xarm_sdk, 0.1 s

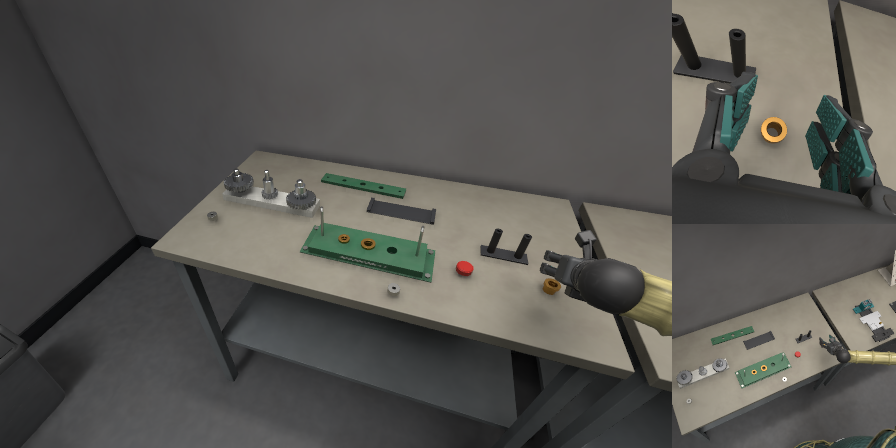R 808 -229 96, 80 -1 -60, -1 -100 0, 62. Base. Head 24 40. Camera 128 34 649, 70 32 -64, 41 -91 0
arm.set_servo_cartesian([807.9, -229.1, 95.9, -179.7, -53.4, -0.9])
arm.set_gripper_position(471)
base.move(0.0, 0.0, 0.0)
head.move(24.3, 39.8)

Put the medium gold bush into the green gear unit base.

arm.set_servo_cartesian([808.4, -229.0, 94.5, -179.8, -53.4, -0.9])
